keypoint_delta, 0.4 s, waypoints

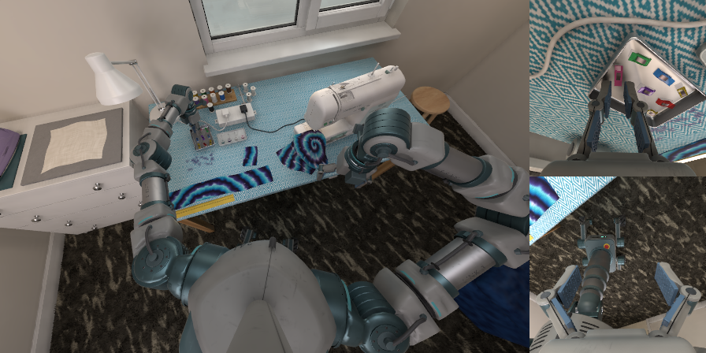R 210 471 188, 0 100 0, 98 0 -22, 96. L -355 756 580, -7 99 -9, 82 0 -57, 17. Camera 1533, 0 92 39, 100 0 0

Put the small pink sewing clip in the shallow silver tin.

R500500500500500500500500500 L501491499505501496494501504
